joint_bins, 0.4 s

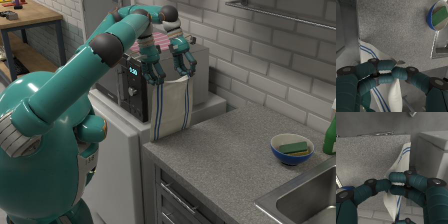R joints 145 12 -82 72 -61 89 135, 333 199 258, 21 -1 -98, -70 70 -16, 0, tips 0 -9 129, 12 4 130, -12 3 130. L joints 143 102 -108 115 -66 74 -5, 436 309 253, 36 -22 -91, 63 -65 41, 0, tips 0 8 129, 12 -5 130, -12 -3 130. Torso joints 468. Camera 600 -1042 805, -16 87 -46, 99 17 -2

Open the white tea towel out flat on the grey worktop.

110 142 106 146 110 126 116 0 128 128 128 128 128 128 128 128 128 99 82 125 109 126 86 140 0 128 128 128 128 128 128 128 128 128 128
